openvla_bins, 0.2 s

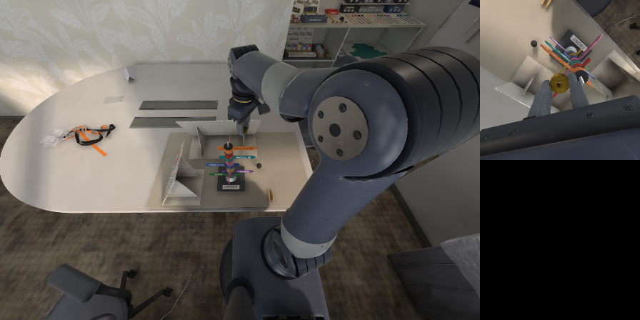R 12 -114 580, 0 56 83, -55 69 -46, 28. Base. Head 0 56. Camera 818, 0 -56 -83

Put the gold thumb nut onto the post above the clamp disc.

117 128 126 128 112 107 1 128 128 128 128 128
